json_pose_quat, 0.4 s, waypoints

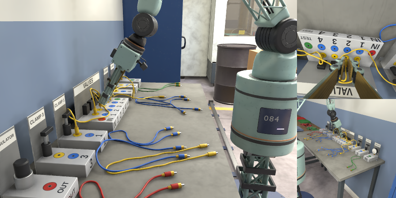R 251 -712 942, 6 -51 -86, 100 5 4, 11. Camera 1160 -372 1249, -94 -16 -31, -17 99 -1
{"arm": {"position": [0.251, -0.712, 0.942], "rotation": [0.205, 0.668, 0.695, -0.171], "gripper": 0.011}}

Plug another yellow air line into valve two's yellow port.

{"arm": {"position": [0.250, -0.718, 0.939], "rotation": [0.207, 0.667, 0.695, -0.172], "gripper": 0.000}}
